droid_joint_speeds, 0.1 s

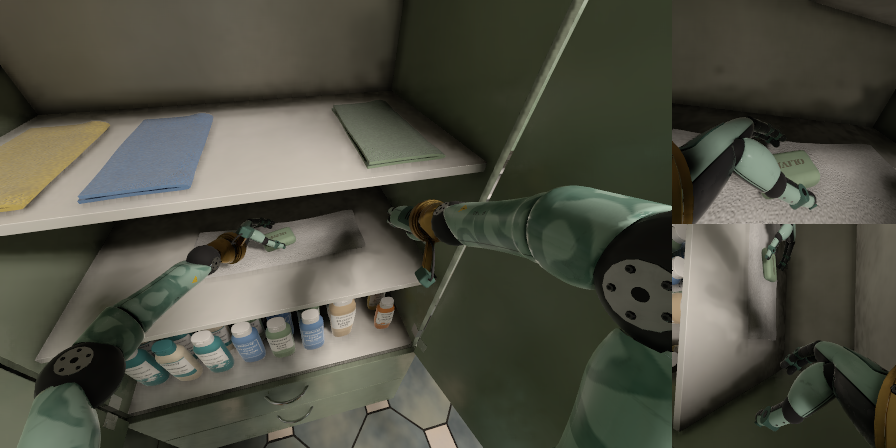R joints 163 2 -7 113 -131 -2 81, 474 -255 1056, 30 -52 -80, 87 49 1, 61, tips 12 2 105, 18 76 105, 3 76 105. L joints 89 17 75 50 103 14 -117, 624 23 968, 22 -80 -56, -97 -26 0, 74, tips 13 3 105, 18 -82 106, 3 -84 105. Torso joints 675. Camera 141 -19 1422, 72 -17 -67, -23 -97 0

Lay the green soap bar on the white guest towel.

[0.00, -0.01, 0.00, -0.01, 0.00, 0.01, 0.00, 0.23, 0.000, 0.000, 0.000, 0.000, 0.000, 0.000, 0.000, 0.000, 0.000, 0.97, 0.12, -1.15, 1.02, -1.78, -0.16, 2.61, 0.06, 0.000, 0.000, 0.000, 0.000, 0.000, 0.000, 0.000, 0.015, 0.000, -0.001]
